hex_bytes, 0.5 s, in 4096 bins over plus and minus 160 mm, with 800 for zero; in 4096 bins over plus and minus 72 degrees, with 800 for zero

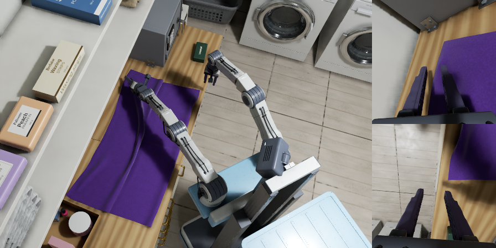R 286 1865 1282, 2 100 7, -96 0 27, 40. L -173 1946 1336, -48 47 74, 76 64 8, 26. Camera 2822, 7 88 47, 100 -8 0

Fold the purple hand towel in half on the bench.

80080080080080080080085D71C54F7757688019D4
